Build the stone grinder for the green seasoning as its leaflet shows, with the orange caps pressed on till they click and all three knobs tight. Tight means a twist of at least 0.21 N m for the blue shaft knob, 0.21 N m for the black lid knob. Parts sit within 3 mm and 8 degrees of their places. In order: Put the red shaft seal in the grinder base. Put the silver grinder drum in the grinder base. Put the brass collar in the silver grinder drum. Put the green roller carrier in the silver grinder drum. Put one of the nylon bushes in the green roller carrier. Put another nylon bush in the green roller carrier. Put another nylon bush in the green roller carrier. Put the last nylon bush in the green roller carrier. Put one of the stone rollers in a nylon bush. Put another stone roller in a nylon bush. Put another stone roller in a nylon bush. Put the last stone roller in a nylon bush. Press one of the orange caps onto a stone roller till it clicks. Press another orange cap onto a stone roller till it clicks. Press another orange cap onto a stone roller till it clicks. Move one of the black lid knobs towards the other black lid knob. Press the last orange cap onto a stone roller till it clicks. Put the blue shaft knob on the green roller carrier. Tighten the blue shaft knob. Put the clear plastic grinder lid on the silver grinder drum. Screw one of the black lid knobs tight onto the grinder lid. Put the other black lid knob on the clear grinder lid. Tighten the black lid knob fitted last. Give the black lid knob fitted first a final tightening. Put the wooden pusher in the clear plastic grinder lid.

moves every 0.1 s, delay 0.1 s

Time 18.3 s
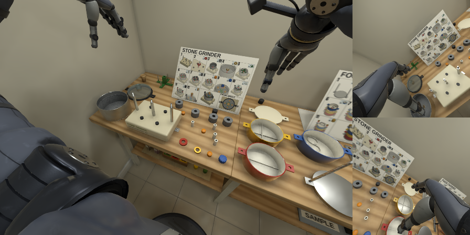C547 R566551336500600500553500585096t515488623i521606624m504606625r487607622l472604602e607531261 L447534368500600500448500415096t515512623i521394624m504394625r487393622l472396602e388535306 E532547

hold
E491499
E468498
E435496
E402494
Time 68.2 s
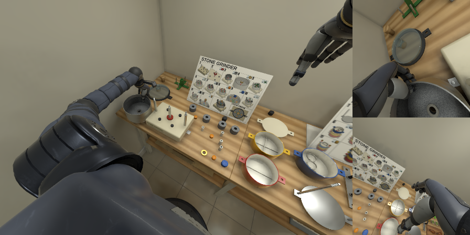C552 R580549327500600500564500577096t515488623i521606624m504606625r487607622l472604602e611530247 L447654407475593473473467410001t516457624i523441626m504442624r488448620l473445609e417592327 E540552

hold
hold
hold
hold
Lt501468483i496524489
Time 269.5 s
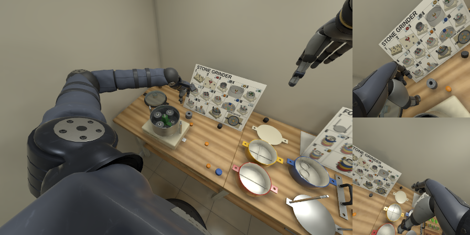C552 R580550327500600500564500577096t515488623i521606624m504606625r487607622l472604602e611530247 L515632388500600500444500417032t515486624i515421625m506457574r490460566l479461560e426574342 E540552

L513528506
L511531504
L510531503e515512501
L507532502
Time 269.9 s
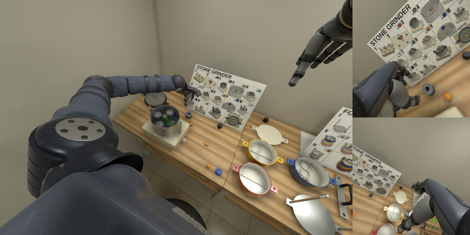C552 R580550327500600500564500577096t515488623i521606624m504606625r487607622l472604602e611530247 L520643391500600500444500417032t515486624i515421625m506457574r490460566l479461560e432579343 E540552

L504532501
L501531500
L500526500
L499519500
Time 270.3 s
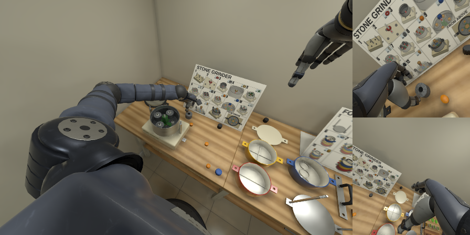C552 R580550327500600500564500577096t515488623i521606624m504606625r487607622l472604602e611530247 L522657391501600500444500417032t515486624i515421625m506457574r490460566l479461560e437585342 E540552

L500511500
L500505500
hold
hold
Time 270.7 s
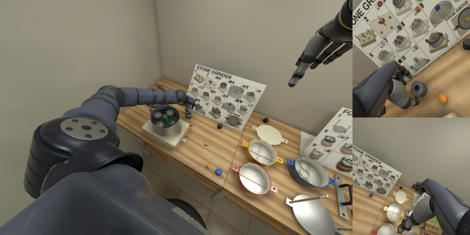C552 R580550327500600500564500577096t515488623i521606624m504606625r487607622l472604602e611530247 L522663391501600500444500417032t515486624i515421625m506457574r490460566l479461560e438588342 E540552

L499501500t500503500i500497500
L499503500
L500506500t500502500
L500508501
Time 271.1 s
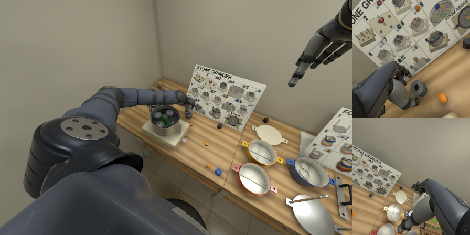C552 R580550327500600500564500577096t515488623i521606624m504606625r487607622l472604602e611530247 L522664392501600500444501417036t515488624i515418625m506457574r490460566l479461560e438588341 E540552

L500509501
L500510500
L500510499
L500509499
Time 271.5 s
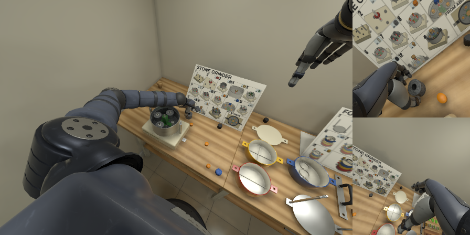C552 R580550327500600500564500577096t515488623i521606624m504606625r487607622l472604602e611530247 L522668392501600500444500417036t515488624i515418625m506457574r490460566l479461560e440590341 E540552

L500506500
L500503500
L500501500
hold
